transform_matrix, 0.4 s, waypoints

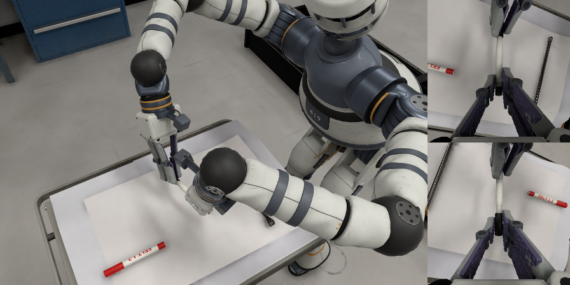R 507 7 871, 8 44 -89, 94 25 21, 12. L 487 110 874, -4 -40 -91, -95 -27 16, 12. Camera 672 487 1512, -33 -59 -74, -87 50 -1
right matrix: -0.320 0.944 0.080 0.507 0.860 0.254 0.443 0.007 0.398 0.211 -0.893 0.871; gripper: 0.012
left matrix: 0.307 -0.951 -0.043 0.487 -0.876 -0.265 -0.402 0.110 0.371 0.161 -0.915 0.874; gripper: 0.012

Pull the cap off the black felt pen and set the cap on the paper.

right matrix: -0.319 0.944 0.080 0.516 0.860 0.254 0.442 -0.025 0.397 0.210 -0.894 0.871; gripper: 0.007
left matrix: 0.307 -0.951 -0.043 0.487 -0.877 -0.266 -0.400 0.110 0.369 0.160 -0.916 0.875; gripper: 0.009
